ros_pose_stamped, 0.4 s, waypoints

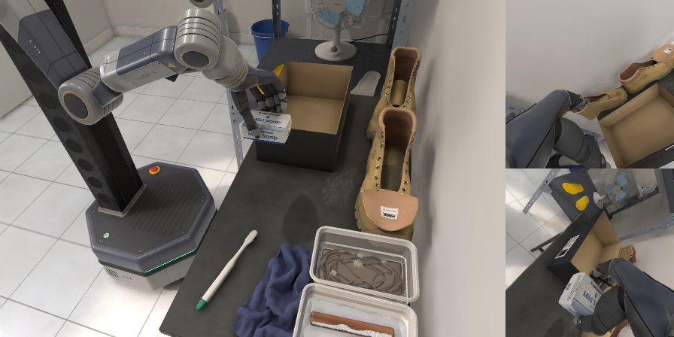R 578 -162 169, 34 -10 -93, 4 99 -10, 56, tips 15 10 124, 21 81 125, 4 81 125, -12 81 121, -27 76 109. L 586 116 382, 0 0 -100, -100 0 0, 96, tips 15 12 123, 21 -106 124, 4 -106 125, -13 -107 122, -28 -104 102. Camera 772 -705 592, -28 67 -69, 95 31 -8
right_pose: {position: {x: 0.5781, y: -0.1619, z: 0.1689}, orientation: {x: 0.011, y: 0.983, z: -0.051, w: 0.173}}
right_gripper: {position: 0.0560}
right_thumb: {thumb_x: 0.0152, thumb_y: 0.0098, thumb_z: 0.1243}
right_index: {index_x: 0.0206, index_y: 0.0805, index_z: 0.1255}
right_middle: {middle_x: 0.0042, middle_y: 0.0810, middle_z: 0.1254}
right_ring: {ring_x: -0.0122, ring_y: 0.0811, ring_z: 0.1215}
right_little: {little_x: -0.0274, little_y: 0.0763, little_z: 0.1089}
left_pose: {position: {x: 0.5860, y: 0.1159, z: 0.3821}, orientation: {x: 0.707, y: -0.707, z: -0.001, w: 0.000}}
left_gripper: {position: 0.0960}
left_thumb: {thumb_x: 0.0150, thumb_y: 0.0120, thumb_z: 0.1231}
left_index: {index_x: 0.0211, index_y: -0.1057, index_z: 0.1242}
left_middle: {middle_x: 0.0040, middle_y: -0.1062, middle_z: 0.1253}
left_ring: {ring_x: -0.0126, ring_y: -0.1069, ring_z: 0.1215}
left_little: {little_x: -0.0282, little_y: -0.1044, little_z: 0.1022}

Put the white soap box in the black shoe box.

right_pose: {position: {x: 0.5850, y: -0.1450, z: 0.1703}, orientation: {x: 0.016, y: 0.984, z: -0.052, w: 0.171}}
right_gripper: {position: 0.0417}
right_thumb: {thumb_x: 0.0141, thumb_y: 0.0378, thumb_z: 0.1202}
right_index: {index_x: 0.0202, index_y: 0.0644, index_z: 0.1231}
right_middle: {middle_x: 0.0039, middle_y: 0.0710, middle_z: 0.1241}
right_ring: {ring_x: -0.0118, ring_y: 0.0770, ring_z: 0.1212}
right_little: {little_x: -0.0273, little_y: 0.0761, little_z: 0.1089}
left_pose: {position: {x: 0.5862, y: 0.1161, z: 0.3818}, orientation: {x: 0.707, y: -0.707, z: -0.001, w: 0.000}}
